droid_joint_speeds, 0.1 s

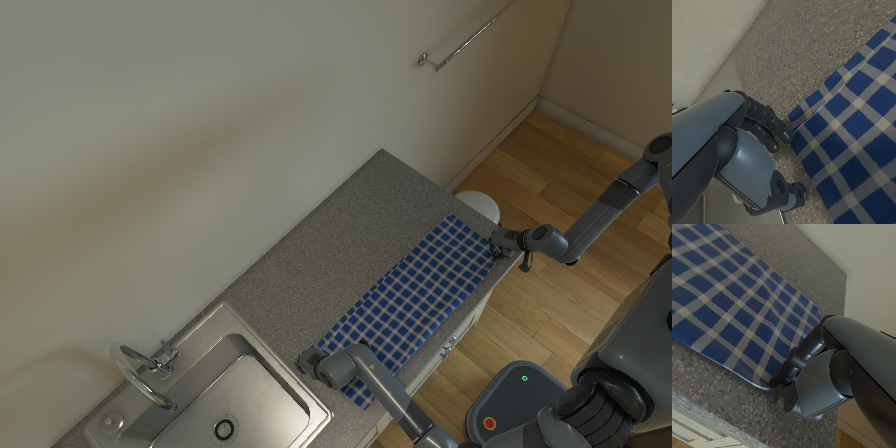R joints 55 71 -101 130 7 -61 106, 449 -151 930, -1 1 -100, 100 1 -1, 0, tips 16 38 123, 24 49 124, 6 51 124, -13 47 121. L joints 14 45 -8 84 34 -64 5, 601 481 945, -10 16 -98, -100 -1 10, 46, tips 17 -15 123, 26 -78 125, 6 -78 125, -15 -78 121. Torso joints 781. Camera 250 567 2276, 42 -30 -86, -71 -70 -11

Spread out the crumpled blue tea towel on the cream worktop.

[0.00, 0.00, 0.00, 0.00, 0.00, 0.01, 0.00, 1.00, 0.000, 0.000, 0.000, 0.000, 0.000, 0.000, 0.000, 0.000, 0.000, 0.000, 0.000, 0.000, 0.01, -0.08, -0.07, -0.14, -0.07, 0.14, 0.00, 0.52, 0.000, 0.000, 0.000, 0.000, 0.000, 0.000, 0.000, 0.000, 0.000, 0.000, 0.000, 0.000, 0.000]
